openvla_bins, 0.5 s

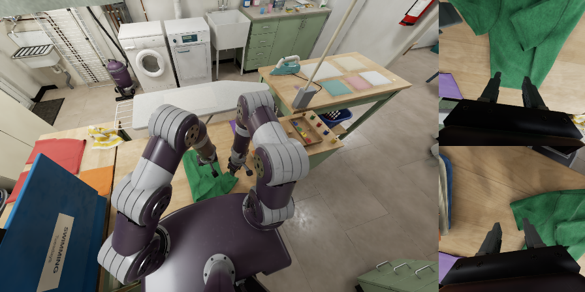R 91 141 836, 0 55 83, -69 61 -40, 46. L -67 88 801, -8 29 95, -96 23 -15, 46. Base. Camera 1642, 0 -55 -83

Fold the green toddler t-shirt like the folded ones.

128 128 128 128 128 128 123 182 81 164 135 182 109 124 128 128 128
